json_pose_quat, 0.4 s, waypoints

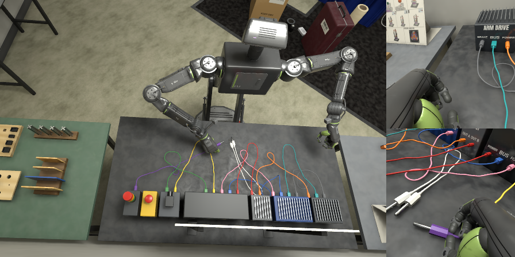R 360 -133 -4, -17 35 -92, 89 46 1, 0, tips 18 37 105, 20 54 107, 7 44 71, -10 40 63, -21 39 57. L 366 452 117, 24 -30 -92, -78 -63 0, 5, tips 18 -32 107, 18 -61 108, 7 -44 74, -10 -40 66, -22 -39 60. Base. Camera 790 -334 1258, -40 5 -92, -1 100 6
{"right": {"position": [0.360, -0.133, -0.004], "rotation": [0.164, -0.508, -0.839, -0.106], "gripper": 0.000, "thumb": [0.018, 0.037, 0.105], "index": [0.020, 0.054, 0.107], "middle": [0.007, 0.044, 0.071], "ring": [-0.010, 0.040, 0.063], "little": [-0.021, 0.039, 0.057]}, "left": {"position": [0.366, 0.452, 0.117], "rotation": [0.084, 0.884, -0.424, 0.176], "gripper": 0.005, "thumb": [0.018, -0.032, 0.107], "index": [0.018, -0.061, 0.108], "middle": [0.007, -0.044, 0.074], "ring": [-0.010, -0.040, 0.066], "little": [-0.022, -0.039, 0.060]}, "base": [0.000, 0.000, 0.000]}

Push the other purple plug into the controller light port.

{"right": {"position": [0.360, -0.134, 0.021], "rotation": [0.164, -0.515, -0.834, -0.108], "thumb": [0.018, 0.039, 0.104], "index": [0.020, 0.052, 0.106], "middle": [0.007, 0.044, 0.067], "ring": [-0.010, 0.040, 0.059], "little": [-0.021, 0.039, 0.053]}, "left": {"position": [0.366, 0.452, 0.116], "middle": [0.006, -0.044, 0.073], "little": [-0.021, -0.039, 0.059]}}
